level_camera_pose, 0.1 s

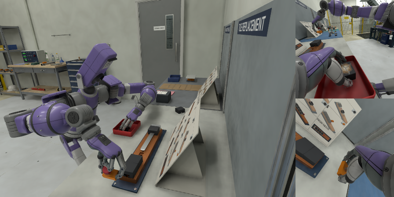R -147 435 467, -6 98 -17, 94 0 -33, 45, tips 15 16 125, 24 76 126, 6 76 126, -10 43 55. L -169 534 957, -52 85 -3, 23 18 96, 65, tips 15 -7 125, 24 -87 126, 6 -86 126, -10 -41 66. Base. Camera 561, -2 35 94, 100 5 0
R463609367494598483594500467045t500500500i500500500m500500500r500500500 L458633489448585497523518596065t500500500i500500500m500500500r500500500 B500500500

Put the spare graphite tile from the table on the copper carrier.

R463609367494598483594500467030t501524495i499488498m500489497 L458628489448585496522518596069t500503500i500497500m500496500
